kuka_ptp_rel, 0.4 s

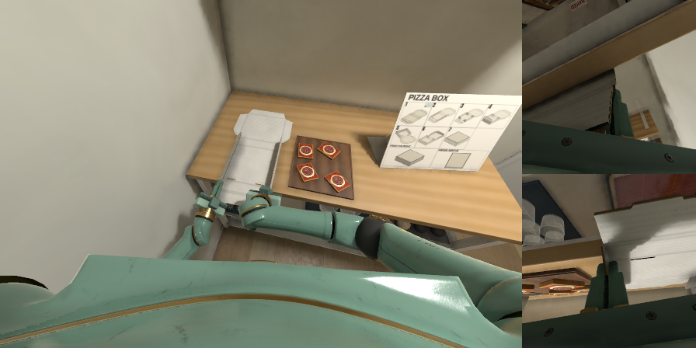R joints 35 7 -86 88 26 -112 -53, 408 -11 913, 68 -19 -70, 18 98 -9, 2. L joints -8 14 -23 77 -138 -34 -51, 441 190 905, 98 -17 0, 14 77 63, 2. Torso joints 487. Base. Camera 97 4 1512, 55 3 -83, 5 -100 0

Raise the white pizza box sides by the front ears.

R: PTP_REL {A1 -0.24, A2 -3.39, A3 0.79, A4 -4.39, A5 2.37, A6 -5.18, A7 -2.97}
R: GRIP(3.0)
L: PTP_REL {A1 0.33, A2 1.82, A3 -1.85, A4 1.40, A5 5.26, A6 0.29, A7 10.91}
L: GRIP(2.7)
